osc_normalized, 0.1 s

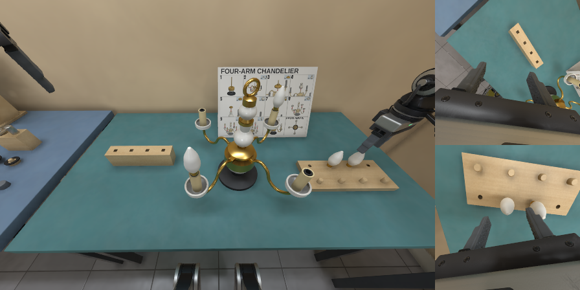R 452 -503 129, 0 0 -100, -36 93 0, 65. L 365 353 356, 20 8 -98, 64 -77 7, 76. Base. Head 0 46. Camera 121 0 476, 70 0 -72, 0 -100 0

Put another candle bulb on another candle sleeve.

[0.000, 0.002, -0.004, 0.000, 0.000, 0.008, -0.19, 0.000, 0.000, 0.000, 0.000, 0.000, 0.000, -0.38, 0.000, 0.000, 0.000, 0.000, 0.000]
